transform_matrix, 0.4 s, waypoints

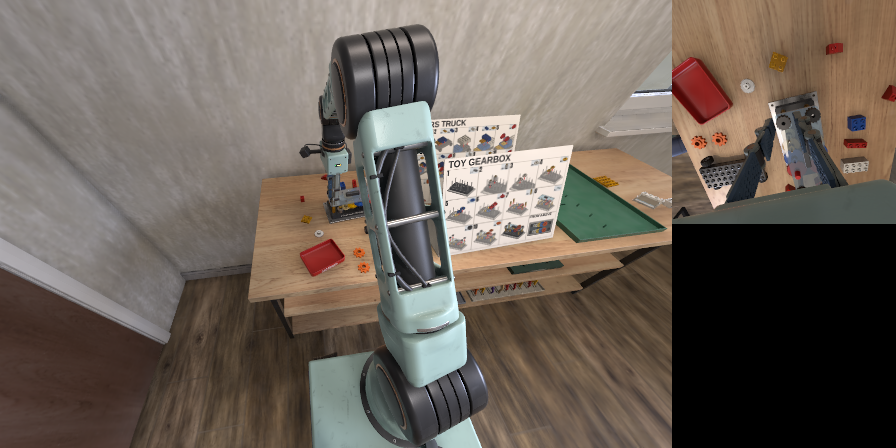R 573 52 103, 0 1 -100, 99 14 0, 33. Base. Head -8 48. Camera -2 124 605, 66 -9 -74, -14 -99 0
matrix: -0.143 0.990 -0.001 0.573 0.990 0.143 0.006 0.052 0.006 0.000 -1.000 0.103; gripper: 0.033
base: 0.000 0.000 0.000
head: -0.138 0.836

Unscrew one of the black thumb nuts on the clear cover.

matrix: 0.607 0.795 0.003 0.573 0.795 -0.607 0.005 0.052 0.006 -0.001 -1.000 0.102
head: -0.136 0.834
